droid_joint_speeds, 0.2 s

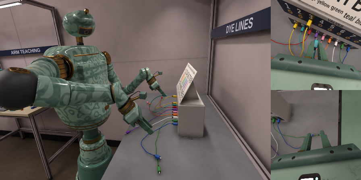R joints 96 65 -115 132 55 -64 89, 447 -236 205, 60 16 -78, 26 -97 1, 30. L joints 15 17 -9 125 46 -122 67, 475 279 185, 60 13 -79, 20 -98 -1, 13. Torso joints 435. Base. Camera 538 -751 528, -25 93 -28, 97 24 -8

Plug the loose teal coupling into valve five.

[0.00, -0.01, 0.00, 0.00, 0.00, -0.01, 0.01, 0.73, 0.29, 0.12, -0.36, -0.55, -0.06, 0.76, -0.58, 1.00, 0.000, 0.000, 0.000, 0.00]
